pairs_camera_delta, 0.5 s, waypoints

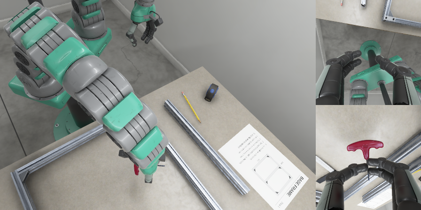R -23 194 696, 2 44 90, 8 -90 43, 0, tips 0 -9 129, 12 5 130, -12 5 130. L -66 -241 797, -17 59 79, -73 47 -50, 32, tips 0 25 146, 12 -24 147, -12 -24 147. Camera 786, 11 -55 -83

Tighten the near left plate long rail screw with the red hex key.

R: position x=-12 y=-76 z=-1 rotation rx=+14.3 ry=+23.7 rz=+37.6 thumb thumb_x=+0 thumb_y=+6 thumb_z=-4 index index_x=+0 index_y=-6 index_z=-4 middle middle_x=+0 middle_y=-6 middle_z=-4 | L: position x=+15 y=+50 z=-28 rotation rx=-8.5 ry=-8.5 rz=+2.5 grip=+1 thumb thumb_x=+0 thumb_y=+0 thumb_z=-1 index index_x=+0 index_y=+0 index_z=+0 middle middle_x=+0 middle_y=+0 middle_z=+0
